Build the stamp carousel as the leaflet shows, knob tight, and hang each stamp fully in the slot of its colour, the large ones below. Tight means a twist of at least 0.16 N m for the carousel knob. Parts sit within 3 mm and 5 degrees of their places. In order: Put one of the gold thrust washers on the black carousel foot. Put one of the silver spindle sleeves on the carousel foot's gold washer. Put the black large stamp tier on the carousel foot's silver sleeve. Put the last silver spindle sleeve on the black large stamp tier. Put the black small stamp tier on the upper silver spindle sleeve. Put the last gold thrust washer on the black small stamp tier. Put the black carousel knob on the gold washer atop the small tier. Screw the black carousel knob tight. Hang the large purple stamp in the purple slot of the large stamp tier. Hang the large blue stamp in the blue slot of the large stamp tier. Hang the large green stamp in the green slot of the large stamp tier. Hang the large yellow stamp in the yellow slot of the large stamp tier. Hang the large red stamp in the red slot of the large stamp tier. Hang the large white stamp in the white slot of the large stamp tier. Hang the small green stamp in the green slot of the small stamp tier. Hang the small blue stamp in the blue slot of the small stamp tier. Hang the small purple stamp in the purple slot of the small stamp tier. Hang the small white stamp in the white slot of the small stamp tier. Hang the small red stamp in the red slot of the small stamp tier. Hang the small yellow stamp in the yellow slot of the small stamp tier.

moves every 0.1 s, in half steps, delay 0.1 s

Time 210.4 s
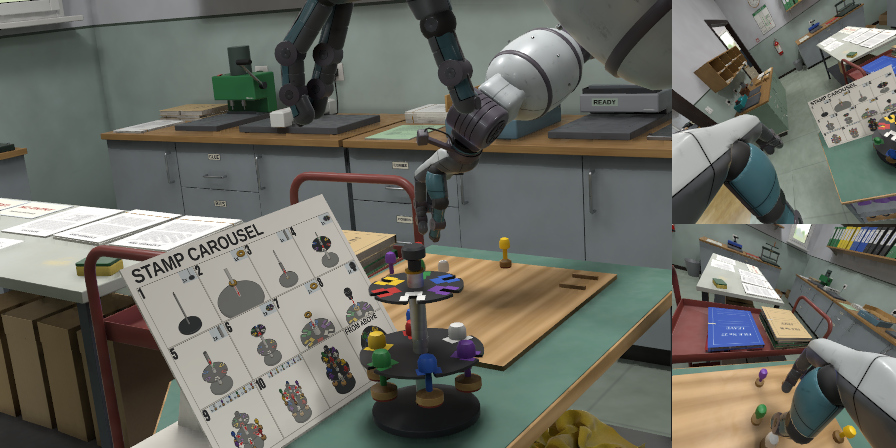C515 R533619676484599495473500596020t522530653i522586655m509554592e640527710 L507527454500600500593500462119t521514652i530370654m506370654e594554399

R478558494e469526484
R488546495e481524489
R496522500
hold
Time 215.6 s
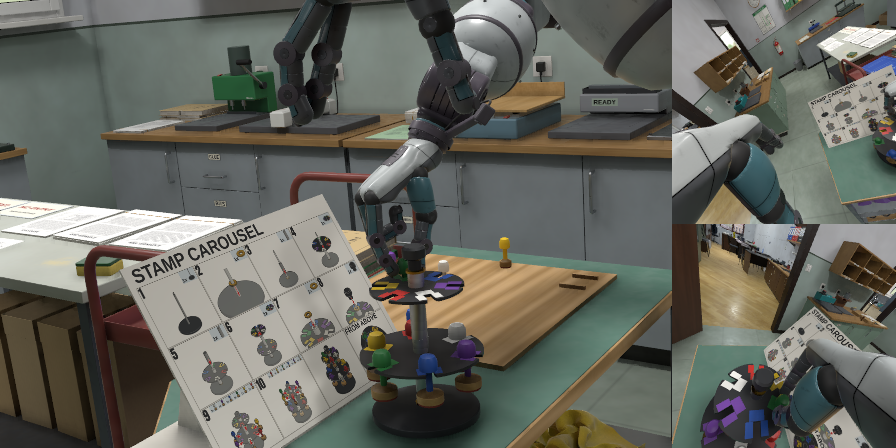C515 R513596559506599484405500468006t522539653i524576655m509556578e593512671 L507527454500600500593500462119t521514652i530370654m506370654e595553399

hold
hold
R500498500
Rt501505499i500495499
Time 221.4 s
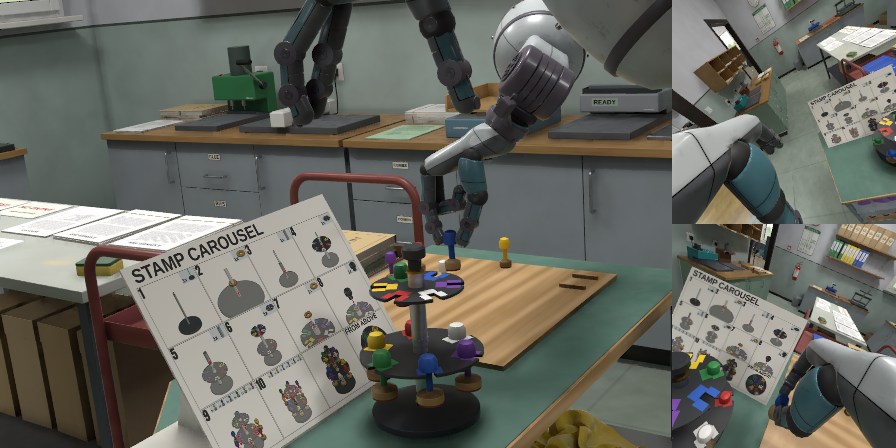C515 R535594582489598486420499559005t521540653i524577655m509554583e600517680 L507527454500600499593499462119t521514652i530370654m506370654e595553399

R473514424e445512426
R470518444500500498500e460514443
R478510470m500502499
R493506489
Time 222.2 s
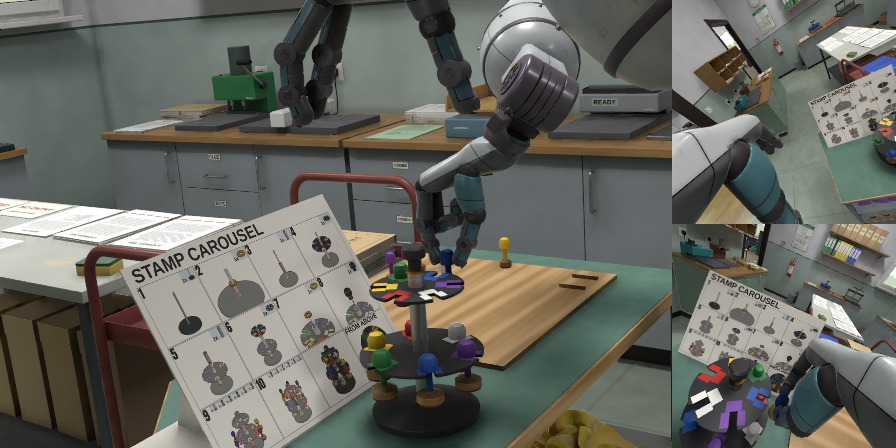C515 R530596564489598487422500563006t521540653i524577655m509556579e587519662 L507527454500600500593500462119t521514652i530370654m506370654e594554399

R476498464
R476500468500498500500
R479500480500488500500e495496490
R480498493500476500500e507490511
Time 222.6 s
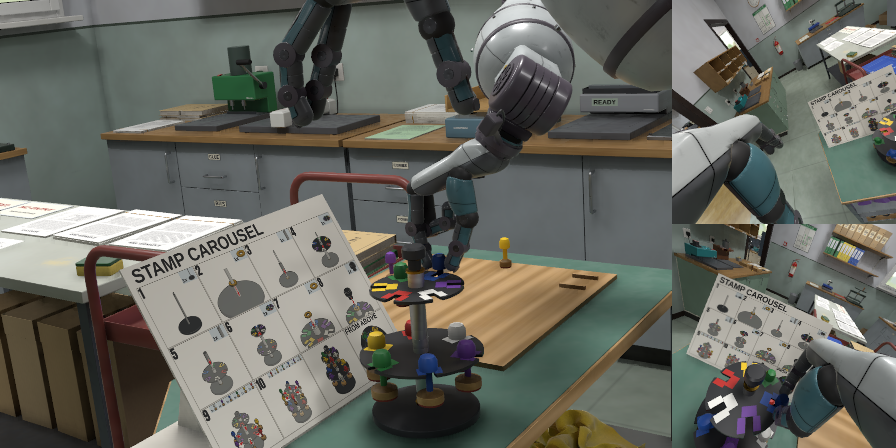C515 R526596559489599487422500562006t521540653i524577655m509556579e584520657 L507527454500600500593500462119t521514652i530370654m506370654e594553399

R482498505498466502500e520490531
R483500509498458502500e527494544
R483500511498454500500e529496548
R481500509498454500500e529498546
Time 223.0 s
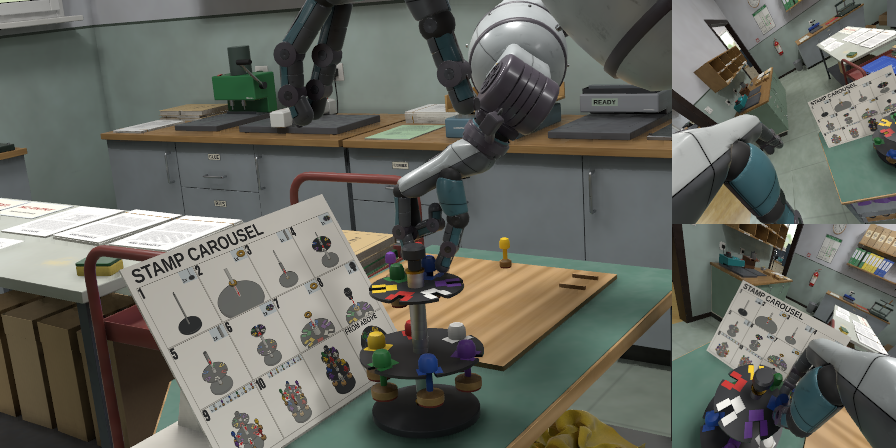C515 R522596558492599485410500544006t521540653i524577655m509556579e586518661 L507527454500600500593500462119t521514652i530370654m506370654e595554399

R479500507498454500500e527500542
R477498506498452502500e526498536
R480498505498452502500
R480498503498454500500
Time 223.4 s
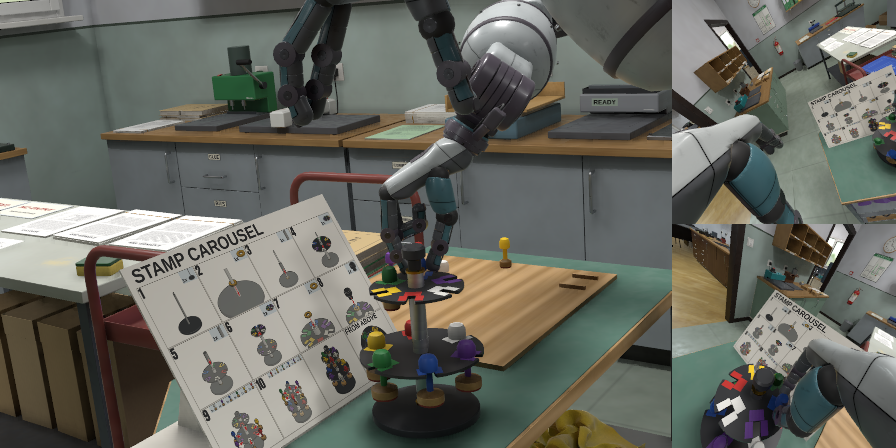C515 R519596559498599484401500513006t521540653i524577655m509556579e591517669 L507527454500600500593500462119t521514652i530370654m506370654e595554399

R480500501498454500500
R478502498498454500500e509496513
R480504497498454500500e506492506
R480502495498458502500e502496502
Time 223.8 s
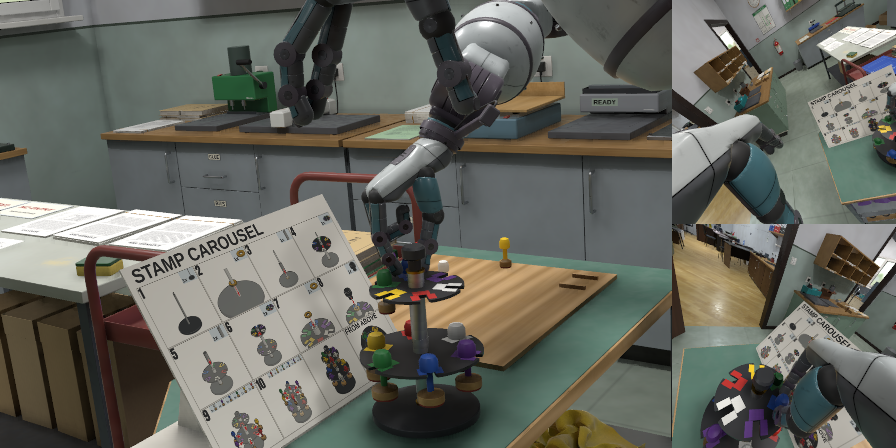C515 R515596559504599484402500480006t521540653i524577655m509556579e594517672 L507527454500600500593500462119t521514652i530370654m506370654e594554399

R488500497498472502500e502502502
Re502502502
hold
hold
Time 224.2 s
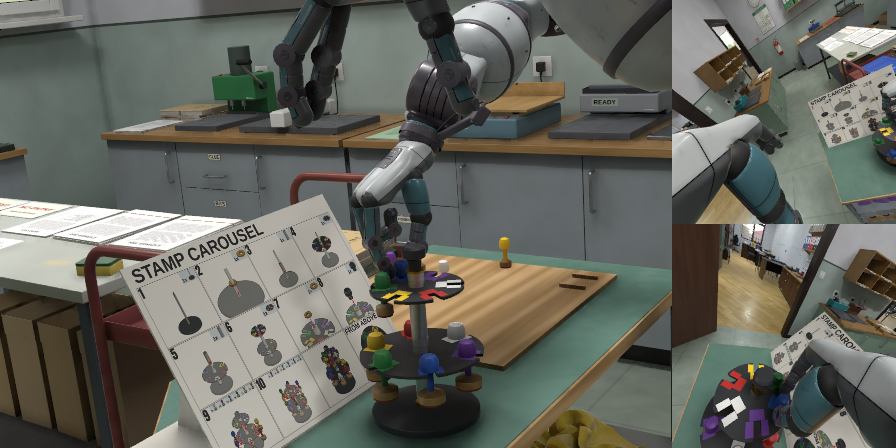C515 R512597559506599484408499460006t521540653i524577655m509556579e594516672 L507527454500600500593500462119t521514652i530370654m506370654e595554399

hold
hold
R500502498t501503499i500497499
R502504498t500501500i500499500
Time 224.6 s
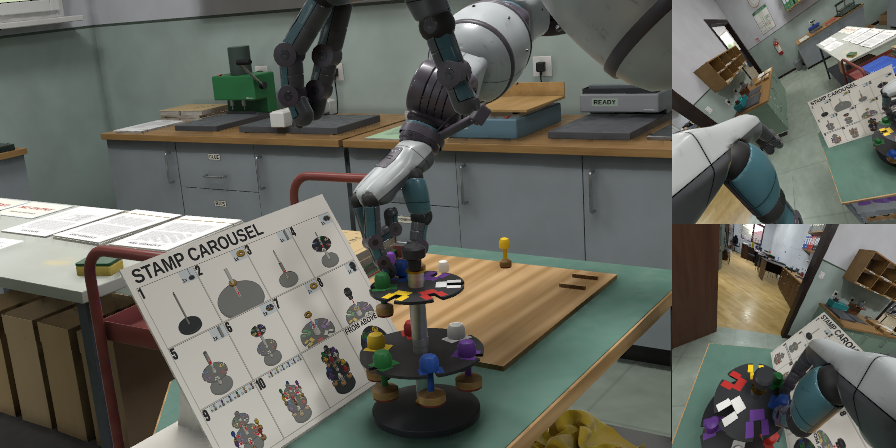C515 R512597559506599484408499461006t521540653i524577655m509556579e594516672 L507527454500600500593500462119t521514652i530370654m506370654e595554399

R502504498500500498500t500499500i500501500
Rt500499500
Rt500499500i500501500
Rt500499500i500501500
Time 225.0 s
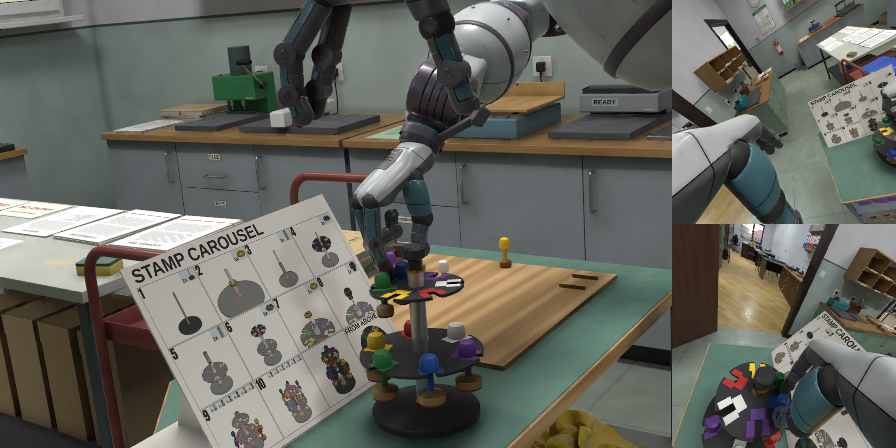C515 R513597558507598484408500461008t521538653i524578655m509556579e593516672 L507527454500600500593500462119t521514652i530370654m506370654e595553399

Rt500494500i499505500m500500501
R498496502t500493500i499506500m500499506
R491482519t500495500i499504500m500498509
R485468541m500498509
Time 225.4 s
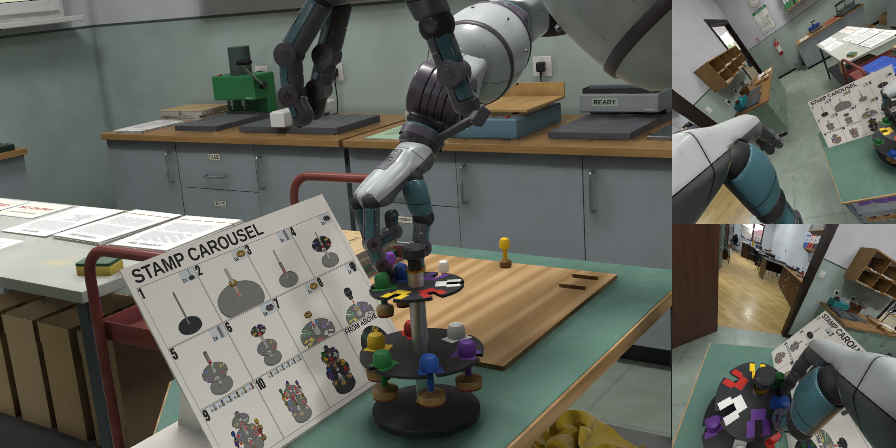C515 R513597558507598484408500461014t521534653i523582655m509555580e593516672 L507527454500600500593500462119t521514652i530370654m506370654e595554399

R485464575500506500500m500500507e535478541
R491474604500512500500m500501505e550482556
R499490628500518500500m500500503e565492571
R506504639500522500500m500500502e573500573
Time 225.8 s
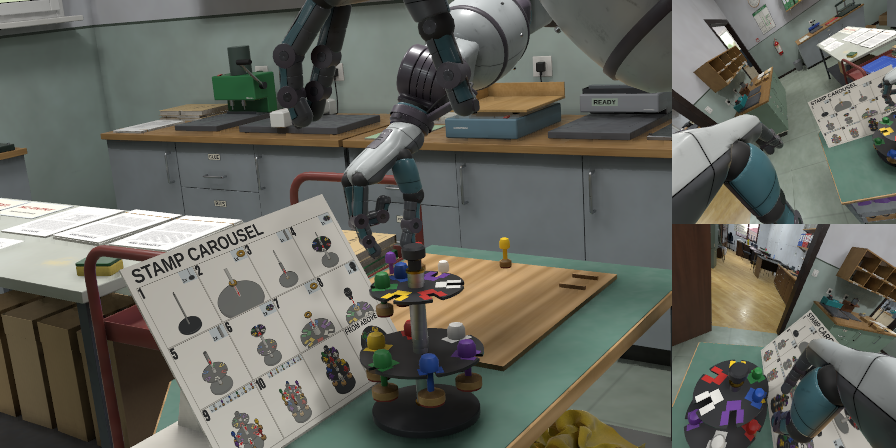C515 R510591572506599484406500465016t521532653i523584655m509554590e600513679 L507527454500600500593500462119t521514652i530370654m506370654e594554399

R510512643500524500500e575508571
R508508643500524500500e579504568
R510514643500524498500e576508559
R508512643500524500500e578506556
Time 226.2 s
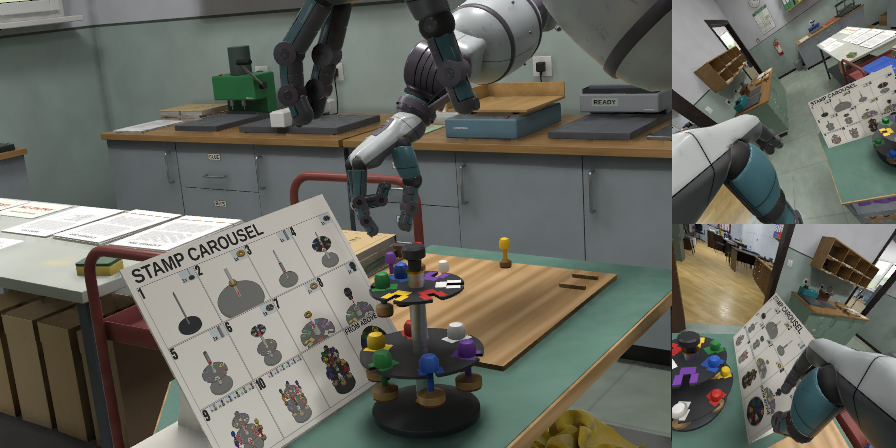C515 R511592601503598483402500480016t521532653i523584655m509554592e616514694 L507527454500600500593500462119t521514652i530370654m506370654e594554399

R508518643502524500500e571510547
R510524641502524500500e569514543
R508524641500524500500e567516539
R508528639500524500500e566516535
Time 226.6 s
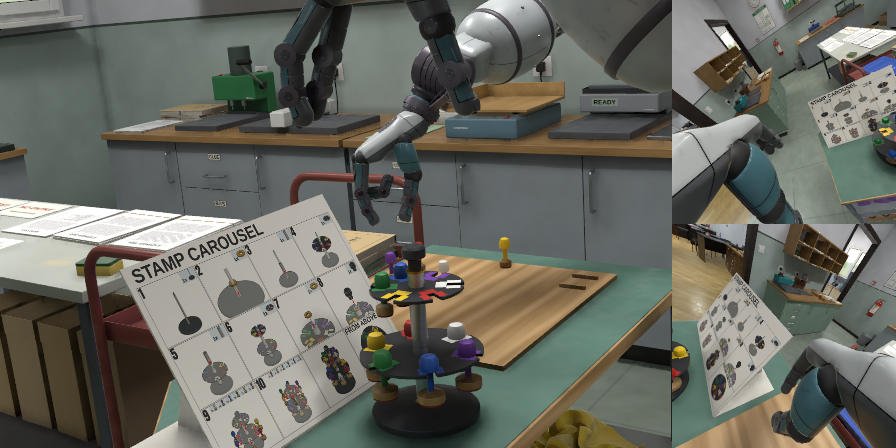C515 R513596630500598482400500497016t521532653i523584655m509554592e631516705 L507527454500600500593500462119t521514652i530370654m506370654e594554399

R508534639502524498500e556518528
R508536637502524500500e552518524
R508542637500524500500e549520521
R508540637500524500500e541516517
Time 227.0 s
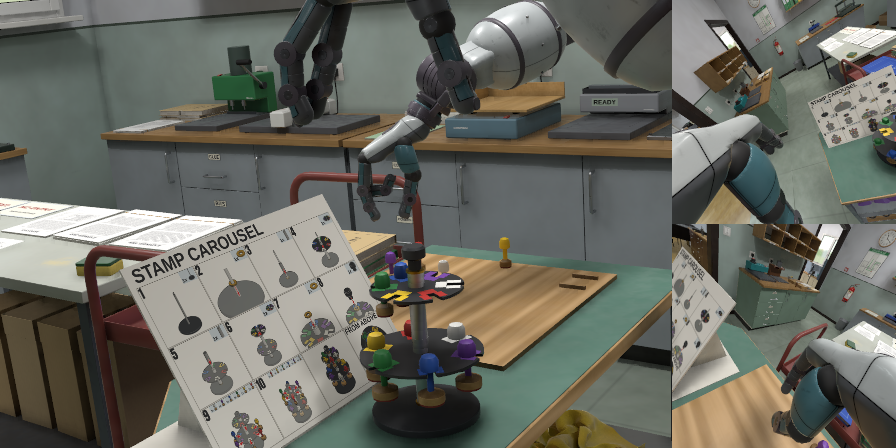C515 R515602658498598483401500514016t521532653i523584655m509554592e643519711 L507527454500600500593500462119t521514652i530370654m506370654e595554399

R508542637502524500500e537520515
R509538633502524500500e533520512
R508536617502520500500e522516508
R505526593502516500500
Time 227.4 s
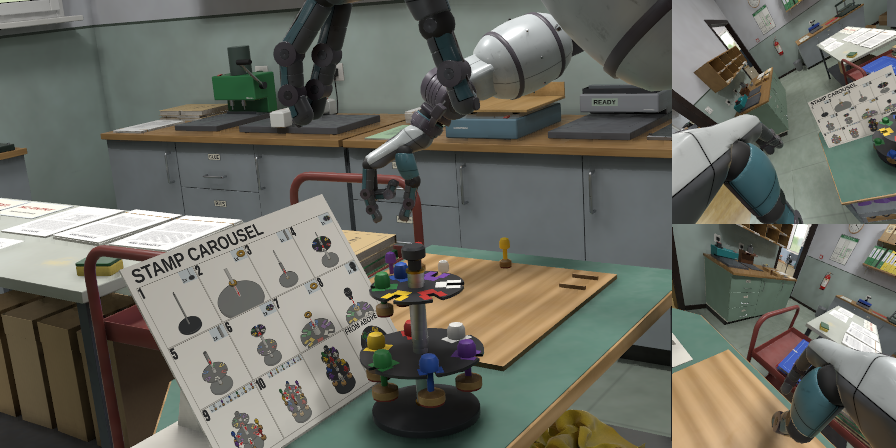C515 R517611686495598483405500530016t521532653i523584655m509554592e651523714 L507527454500600500593500462119t521514652i530370654m506370654e594554399

R502514550
R503508518500504500500
hold
hold
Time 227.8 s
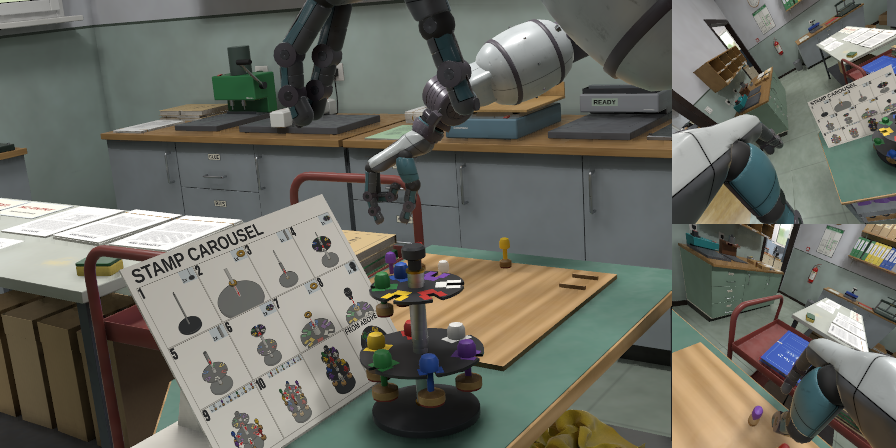C515 R517614699494598483407500537016t521532653i523584655m509554592e653525715 L507527454500600500593500462119t521514652i530370654m506370654e595554399

R495524488502500500500
R492550477
R490572469
R488570471e473528490
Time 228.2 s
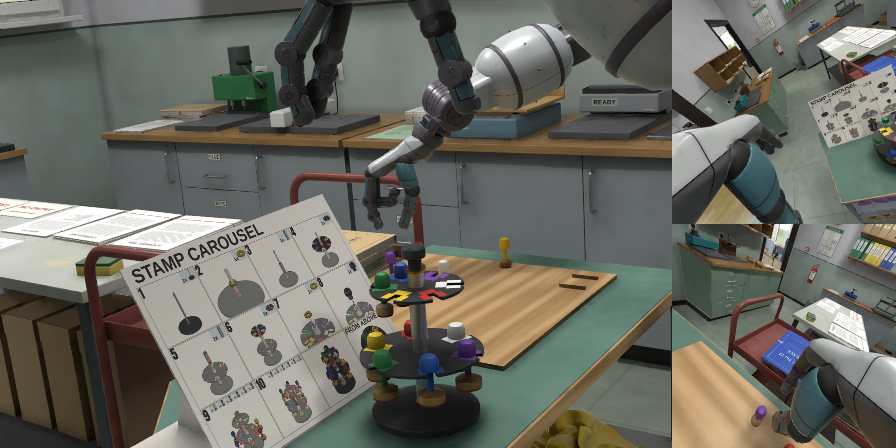C515 R517619696494599484407500537016t521532653i523584655m509554592e651527714 L507527454500600500593500462119t521514652i530370654m506370654e595553399

R492560477e475522490
R495544488
R498524494
hold
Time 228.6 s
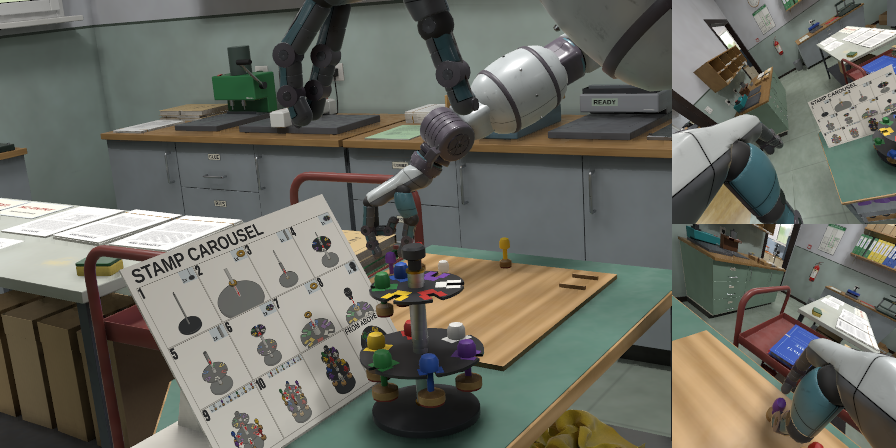C515 R515631692494599484407500537016t521532653i523584655m509554592e647532712 L507527454500600500593500462119t521514652i530370654m506370654e595553399

hold
hold
R502502500t500501500i500498500
R502504502t500505500i500495500
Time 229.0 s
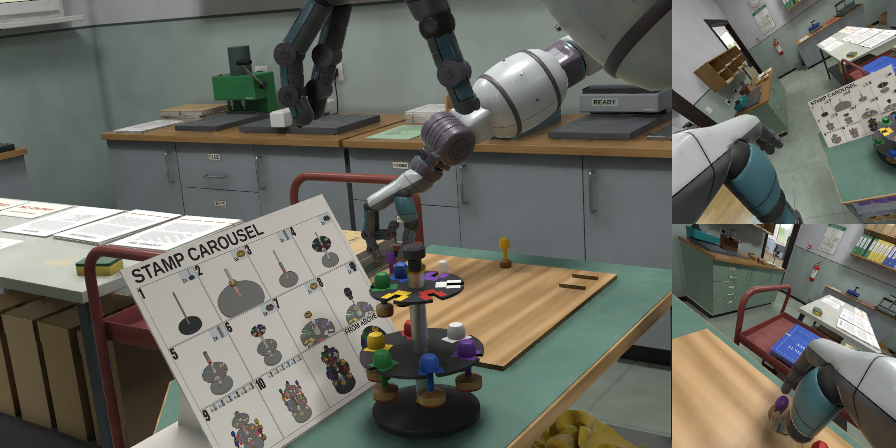C515 R515632692493599484407500537016t521532653i523584655m509554592e646533712 L507527454500600500593500462119t521514652i530370654m506370654e595553399

R502504502t500508500
Rt500506500i500495500
Rt500504500i501495500
R500494500t500503500i500495500
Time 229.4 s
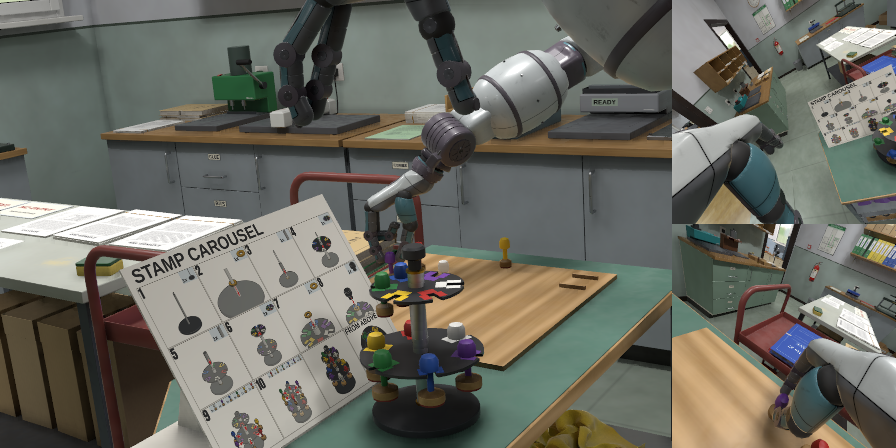C515 R515633692493599484407500537007t521538653i523578655m509554592e647533712 L507527454500600500593500462119t521514652i530370654m506370654e595554399

R500470500t500501500i500498500
R500438498t501505498i501496498m500500498
R503406490t501507498i501494498m500499496e521456510
R506394476i501494498e520448507
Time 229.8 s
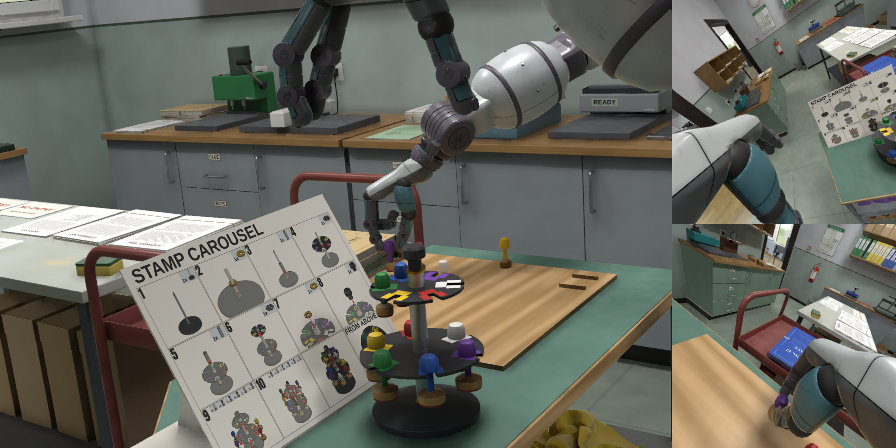C515 R515624692493599484407500537006t521539653i524577655m509554591e648531713 L507527454500600500593500462119t521514652i530370654m506370654e595554399

R514402443500504500500t501507499i501493499m500500496e516454505
R521420407500508498500m500500496e506464500
R527450378500508498500i501492498m500500496e494480498
R528466364500508498500m500500496e478486492
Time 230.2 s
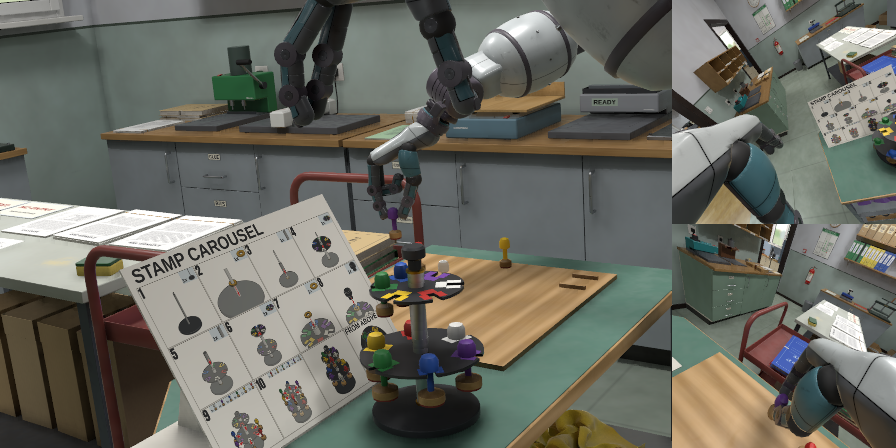C515 R519606678493599485409499541005t521540653i524576655m509554586e652522714 L507527454500600500593500462119t521514652i530370654m506370654e595554399

R532480358498510498500e467492488
R532480358500510500500i501493498m500500496e453492481
R530478360500510500500e445490478
R532482358500510498500e436490473
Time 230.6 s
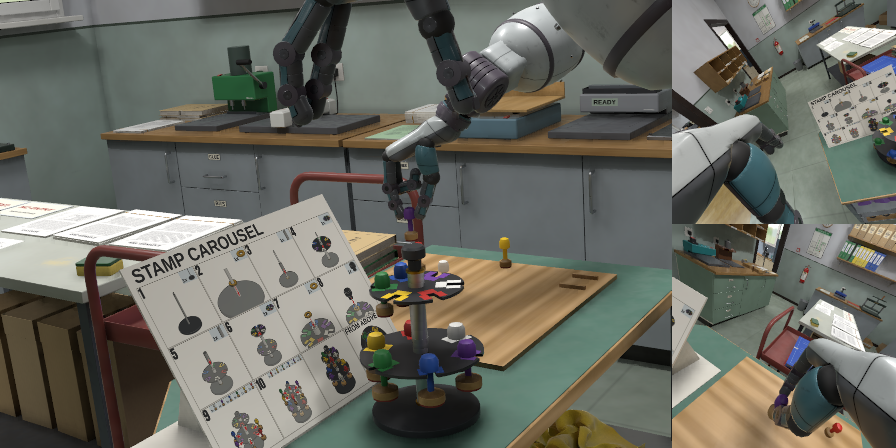C515 R525601650491598485412499547005t521539653i524576655m509554582e646520712 L507527454500600500593500462119t521514652i530370654m506370654e595553399

R532480358498508498500m500501498e424490463
R530478358500508498500e417486456
R530482360500510498500e407488447
R530480360500510498500m500501499e402488439
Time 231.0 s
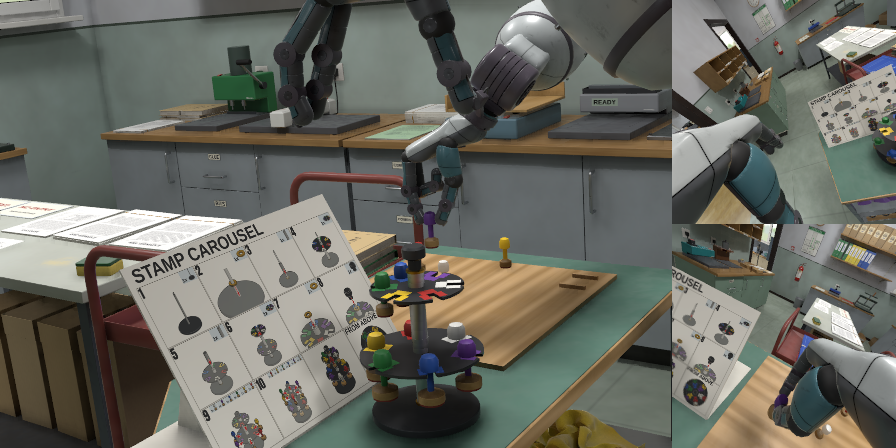C515 R531597622490598485415499553005t521539653i524576655m509555579e632518705 L507527454500600499593499462119t521514652i530370654m506370654e594553399

R530480358500510498500e399488431
R528480358500510498500e394490416
R518486357500510498500e390492404
R506496362500508498500e391500390
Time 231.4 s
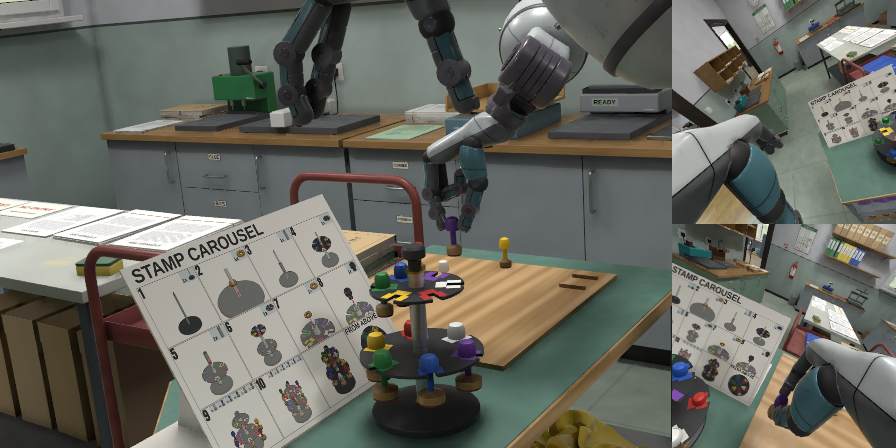C515 R537592594489598486419500559006t521539653i524576655m509555579e612516691 L507527454500600499593499462119t521514652i530370654m506370654e594553399

R487506379e407508397
R473514400500502500500e426514411
R465520425e445516426
R466518443500500500500
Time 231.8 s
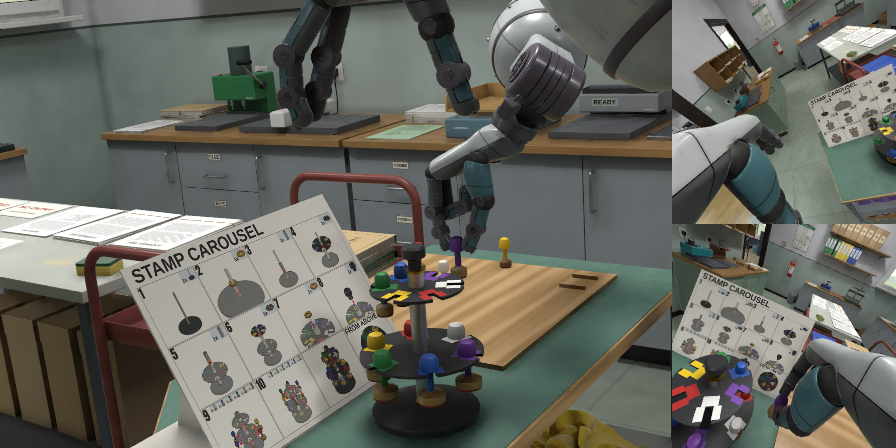C515 R534594570489599486421500562006t521539653i524576655m509555579e593517671 L507527454500600499593499462119t521514652i530370654m506370654e594553399

R478512468
hold
R500500500
hold
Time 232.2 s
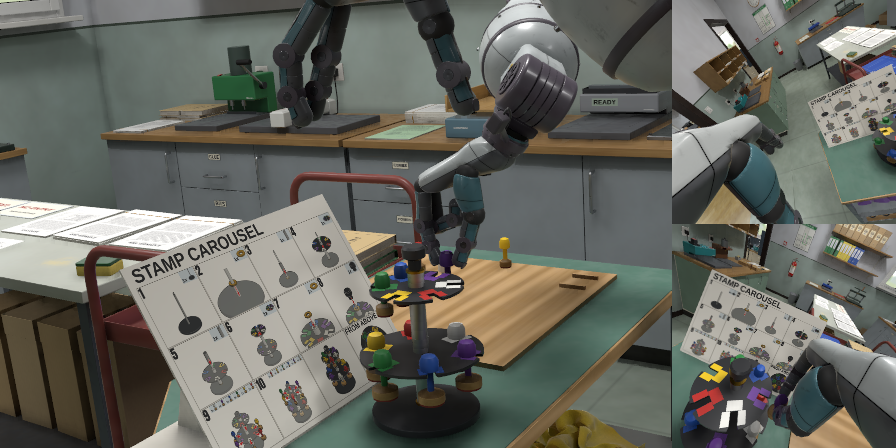C515 R530596564490599487422500562006t521539653i524576655m509555579e587520663 L507527454500600500593500462119t521514652i530370654m506370654e594553399

R500500500
R491498487
R484498473500502500500
R478498468
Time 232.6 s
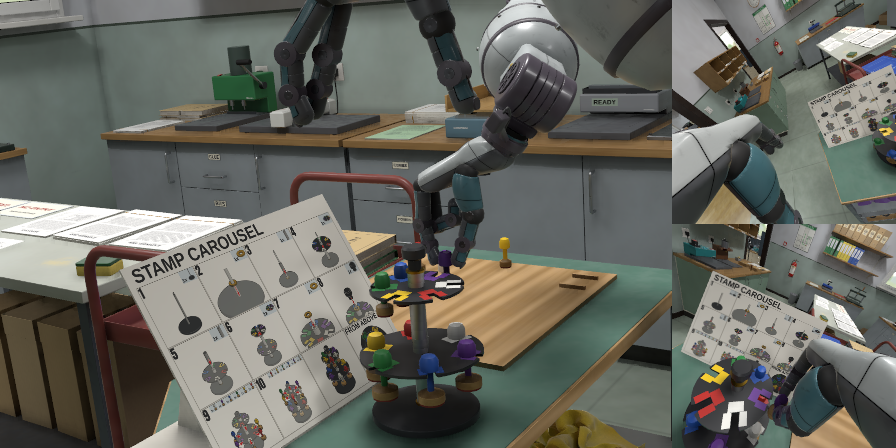C515 R529596563489598486421500562006t521539653i524576655m509555579e587520662 L507527454500600500593500462119t521514652i530370654m506370654e594554399

R478500470500500500500e484498471
R479498482500488502500e497492492
R480498495500476502500e507492511
R481500507500464500500e520494533
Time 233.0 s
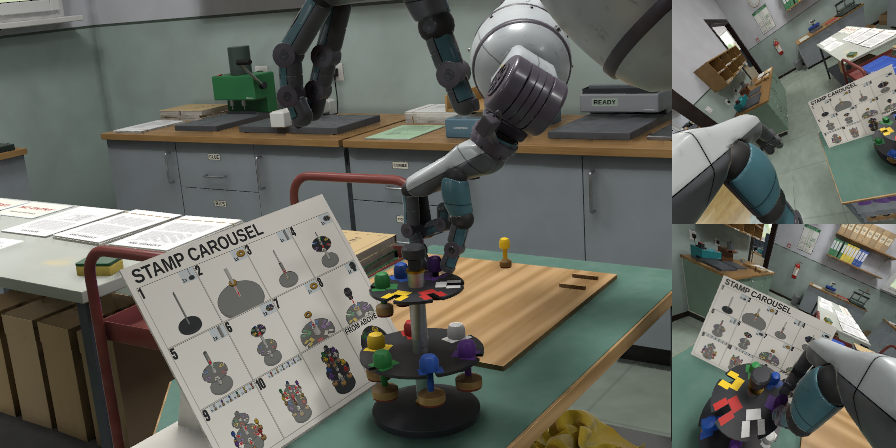C515 R524596558490599486419500558006t521539653i524576655m509555579e584520657 L507527454500600500593500462119t521514652i530370654m506370654e595553399

R481500511498458500500e527496544
R481498511498454500500e531496550
R481500509498452500500e529498546
R479500507498452502500e527500542
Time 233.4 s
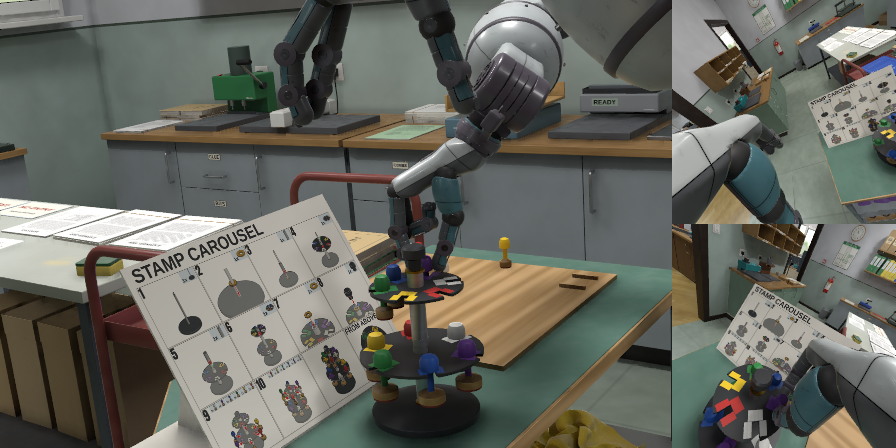C515 R521596559495599484405500532006t521539653i524576655m509555579e588518664 L507527454500600500593500462119t521514652i530370654m506370654e595554399

R477498506498454502500e526498536
R480498503498454500500e522498530
R480500503498454500500e518498523
R478502500498454500500e513500517
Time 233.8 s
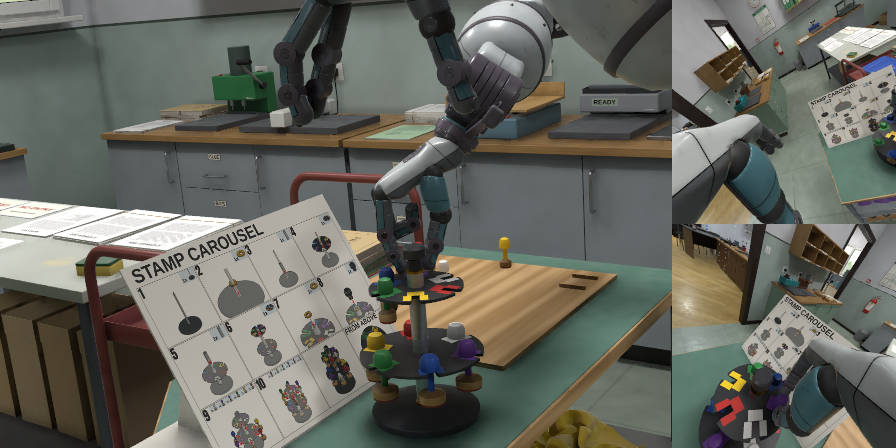C515 R517596560500599484400500500006t521539653i524576655m509555579e592517670 L507527454500600500593500462119t521514652i530370654m506370654e594553399

R478502498498454502500e509498513
R480502497498454500500
R482502497498458500500
R488500497498472500500
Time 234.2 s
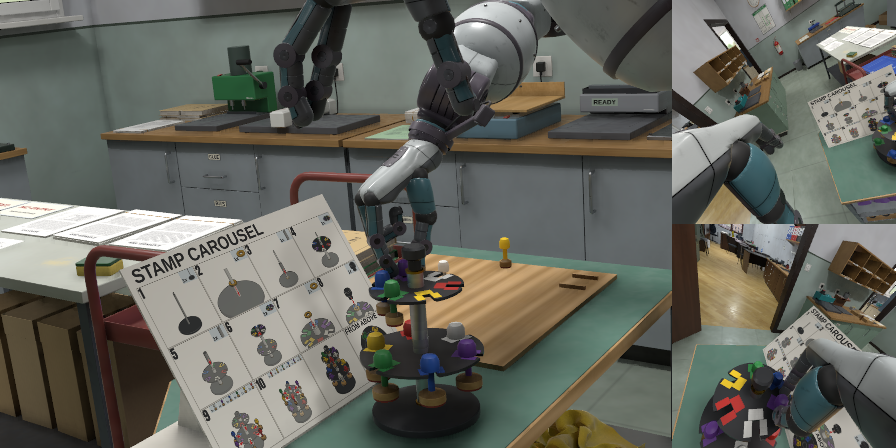C515 R513596559505599484405500469006t521539653i524576655m509555579e594517672 L507527454500600500593500462119t521514652i530370654m506370654e594554399

hold
R500500500
hold
Rt501506499i501496499
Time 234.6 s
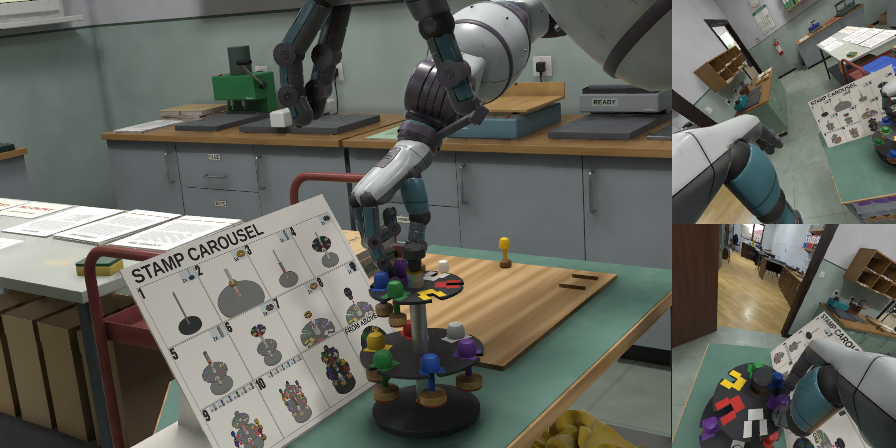C515 R512597559507599484408500461006t521539653i524576655m509555579e594517672 L507527454500600500593500462119t521514652i530370654m506370654e594554399

R500502498t500502500i500498500
R500504496t500499500i500501500
hold
Rt500499500
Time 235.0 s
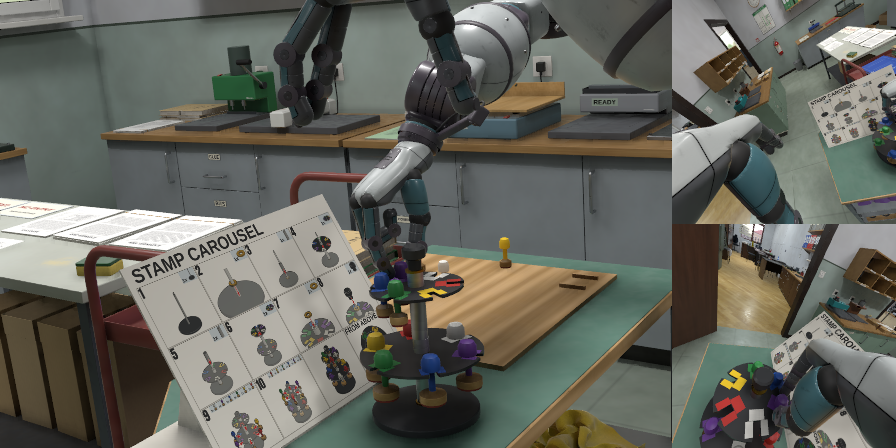C515 R512597559507599484408500461008t521538654i524577655m509555579e593517672 L507527454500600500593500462119t521514652i530370654m506370654e594554399

Rt500499500i500501500
Rt500497500i499503500
Rt501493500i499507500m500499503
R500496504t500492499m500500505
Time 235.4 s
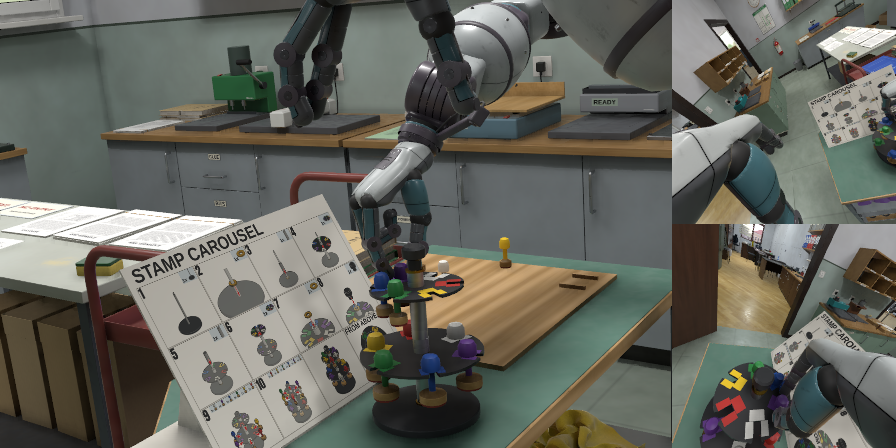C515 R512597558507599484408500461010t521536654i523579655m509555579e593517672 L507527454500600500593500462119t521514652i530370654m506370654e594554399

R493482520t500496500m500497507
R487470539i500501500m500499508e519478519
R493470570500506500500t500502500m500500506e535476539
R505482597500512500500m499501505e552486558
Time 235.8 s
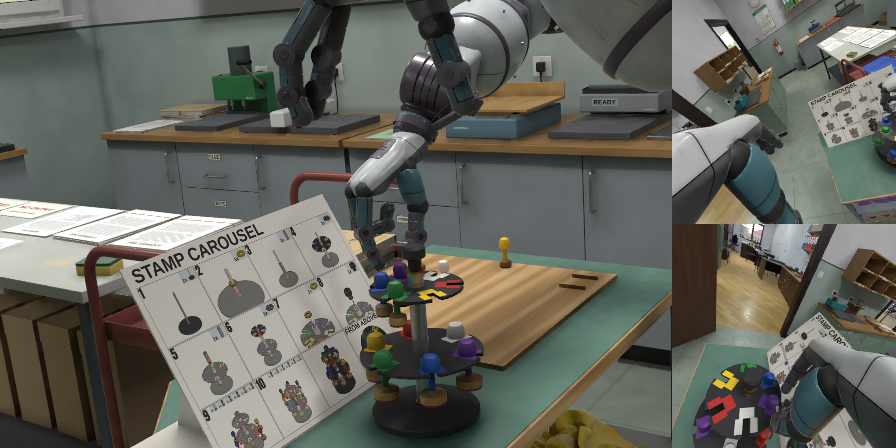C515 R511593564506599484408500461017t521531653i523584655m509553587e595515674 L507527454500600500593500462119t521514652i530370654m506370654e594554399

R520504620500520500500e567500575
R531518629500524500500m500500503e579506580
R537528631500526500500e585512578
R539528629500526500500m500501502e589516574
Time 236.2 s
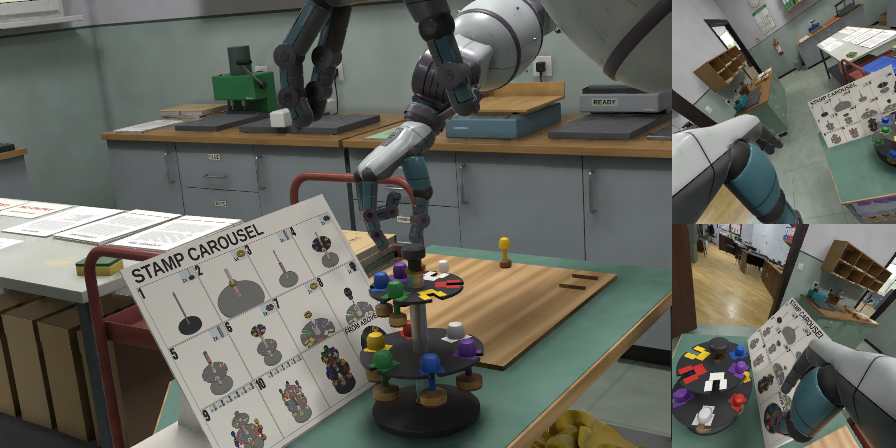C515 R515594588504599483403499475016t521532653i523584655m509554591e608514688 L507527454500600500593500462119t521514652i530370654m506370654e594554399

R541532629500528498500e589520568
R539530629500528498500e590518562
R537526631500526500500e592514557
R539532631500526498500e591518551
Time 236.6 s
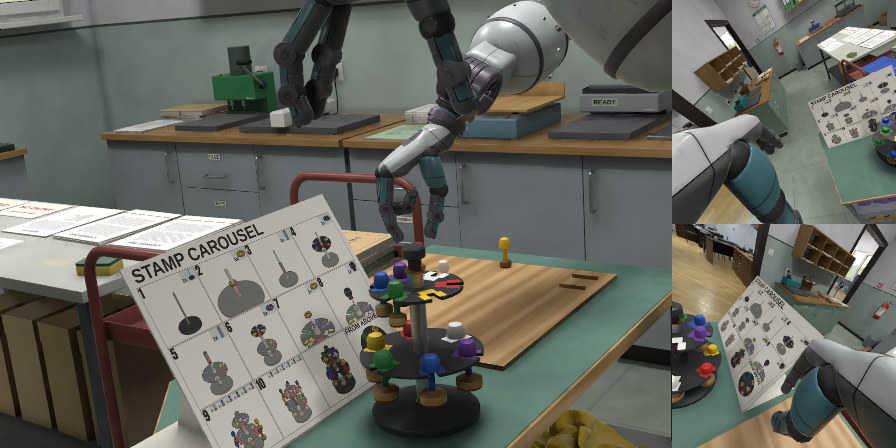C515 R523600614500598482400499494017t521532653i523584655m508555593e627518702 L507527454500600500593500462119t521514652i530370654m506370654e594554399

R537530631502526498500e591518545
R537528629502526500500e590516538
R539530629502526500500e590516534
R539532631500528498500e588518530
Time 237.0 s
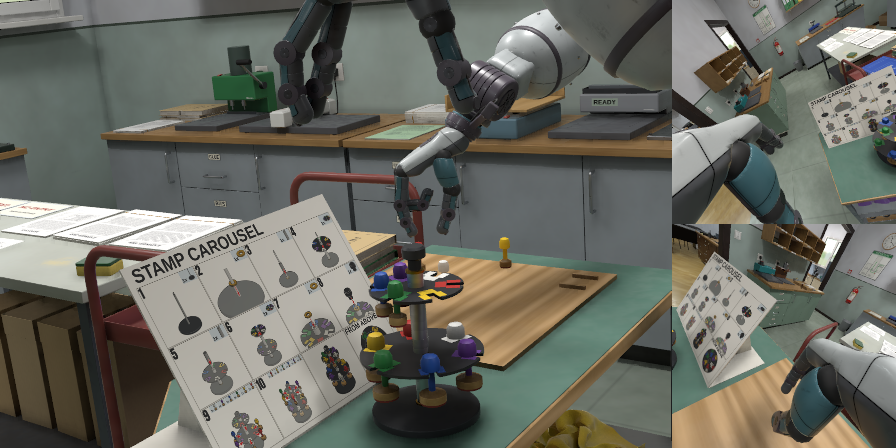C515 R531606641497598483401499513017t521532653i523584655m508555593e646521712 L507527454500600500593500462119t521514652i530370654m506370654e595554399

R537528631500528500500e585516524
R537528627500526500500e579514520
R534526611502522500500e567512515
R526520588502518498500e549510510
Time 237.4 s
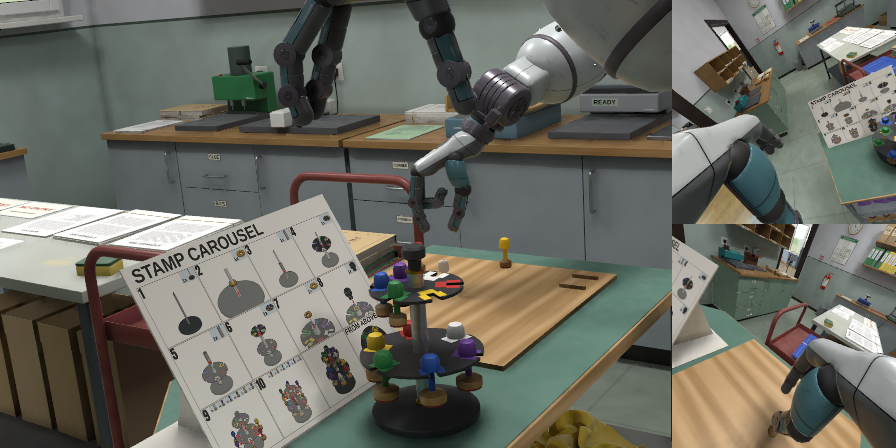C515 R538612667494598483405500531017t521532653i523584655m508555593e664525718 L507527454500600500593500462119t521514652i530370654m506370654e594554399

R514512551502512500500e526504504
Re506502500
hold
hold
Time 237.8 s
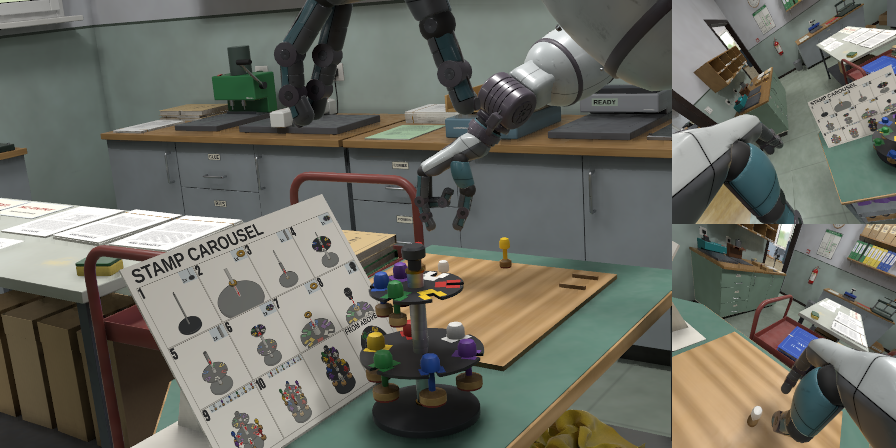C515 R541614676493598484407499538017t521532653i523584655m508555593e671526719 L507527454500600500593500462119t521514652i530370654m506370654e595554399

hold
hold
R497524490
R494548477
